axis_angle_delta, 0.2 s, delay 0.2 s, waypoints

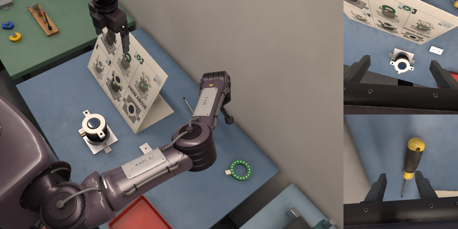R 663 -205 956, 13 21 -97, -98 20 -9, 52. L 503 98 1264, 0 0 -100, 0 -100 0, 110. Base. Camera 73 -474 1937, 43 32 -85, 64 -77 4

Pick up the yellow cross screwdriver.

right position: -1.6 0.3 -1.8; rotation: -0.03 0.38 -0.92 11.2; gripper: 5.2
left position: 0.0 0.0 0.0; rotation: -0.58 -0.81 0.07 0.1
base: 0.0 0.0 0.0
